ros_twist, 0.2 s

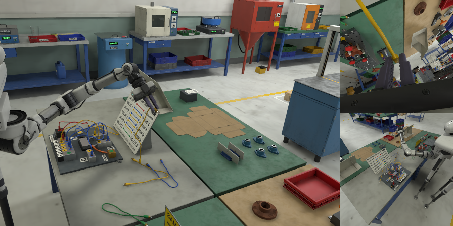R 846 -10 439, 36 -65 -67, 93 20 31, 13. Base. Camera 432 -1187 1003, 35 83 -43, 93 -36 5

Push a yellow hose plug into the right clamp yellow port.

twist: {linear: {x: 0.000, y: 0.000, z: 0.000}, angular: {x: 0.00, y: 0.00, z: 0.00}}
gripper: {position: 0.001}
cmd_vel: {linear: {x: 0.000, y: 0.000}, angular: {z: 0.00}}
